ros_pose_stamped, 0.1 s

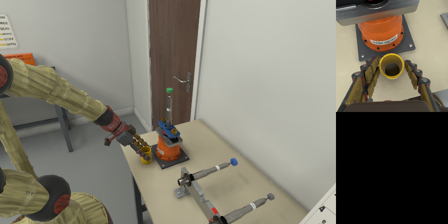R 421 125 879, 54 -18 -82, -31 -95 0, 59. Camera 130 -501 1506, 47 72 -51, 84 -54 2
pose: {position: {x: 0.4206, y: 0.1253, z: 0.8792}, orientation: {x: 0.943, y: -0.148, z: 0.296, w: 0.047}}
gripper: {position: 0.0590}

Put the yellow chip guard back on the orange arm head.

gripper: {position: 0.0360}
